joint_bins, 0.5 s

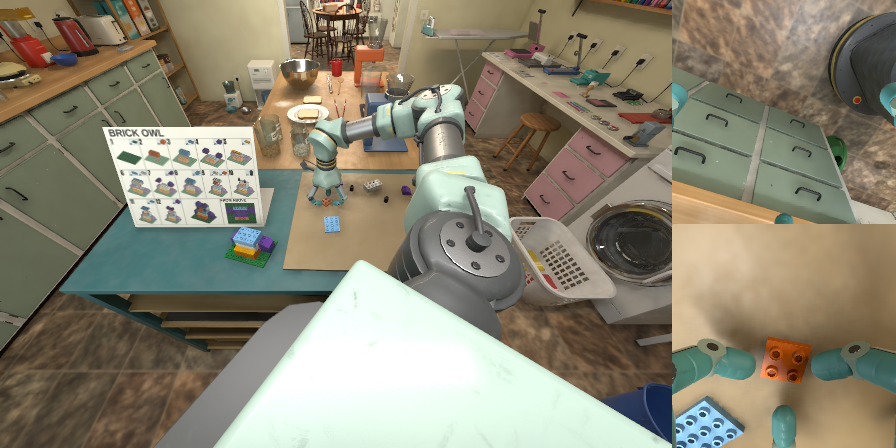R joints 96 73 -118 93 -112 79 -67, 425 -504 882, 0 0 -100, -44 -90 0, 43, tips 0 -30 133, 25 15 133, -26 15 132. L joints 104 80 -85 117 -128 133 -101, 359 428 1095, 0 0 -100, 0 -100 0, 142, tips 0 82 147, 71 -41 147, -71 -41 147. Torso joints 404. Base. Head -54 50. Camera 70 -62 1435, 38 -52 -77, -81 -59 0

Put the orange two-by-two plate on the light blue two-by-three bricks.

123 130 132 131 127 125 160 78 128 128 128 128 128 128 128 128 128 128 128 128 128 128 128 128 255 128 128 128 128 128 128 128 128 128 128 128 128 128 128 128
